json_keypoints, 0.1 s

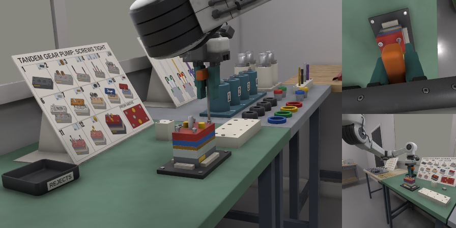R 621 -262 997, 0 0 -100, -90 43 0, 21. Base. Camera 612 724 1169, 10 -97 -21, -99 -8 -6
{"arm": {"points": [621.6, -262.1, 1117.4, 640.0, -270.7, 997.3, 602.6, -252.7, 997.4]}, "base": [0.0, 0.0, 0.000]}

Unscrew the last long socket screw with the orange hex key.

{"arm": {"points": [621.8, -262.2, 1124.6, 629.3, -268.0, 1004.5, 613.7, -255.4, 1004.6]}, "base": [-0.2, 0.0, 0.000]}
